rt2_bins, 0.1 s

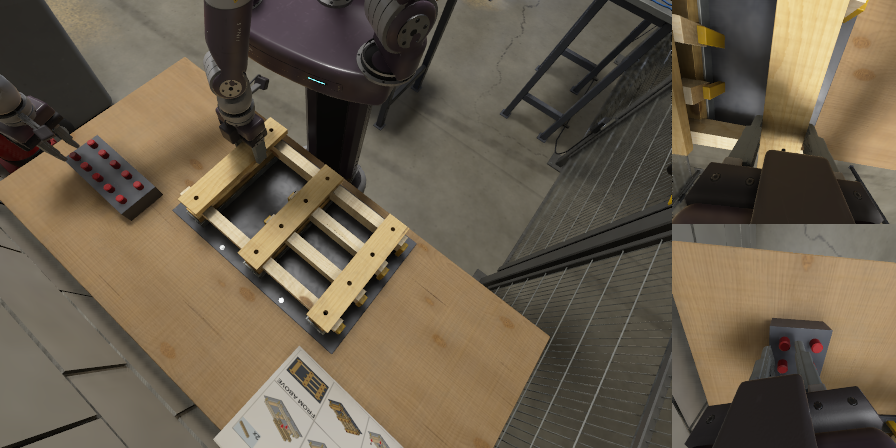R 515 -424 89, 0 0 -100, -100 -5 0, 31. L 309 -25 124, 0 0 -100, -19 -98 -1, 57. Base. Camera 616 317 768, -34 -10 -93, -46 88 7

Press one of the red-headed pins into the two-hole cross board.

0 128 128 128 128 128 128 170 127 125 126 128 128 128 127 128 128 128
